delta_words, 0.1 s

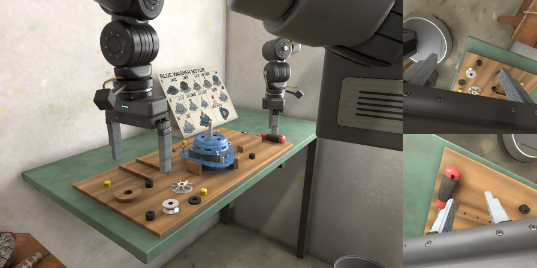R 267 346 1089, 0 100 0, -5 0 -100, 52. L -118 225 522, 0 100 0, -84 0 54, 110. Base. Camera 430, 0 32 95, 100 1 0

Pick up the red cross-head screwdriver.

R right 8 down 3 away 9 cw 10 L right 0 B500500500
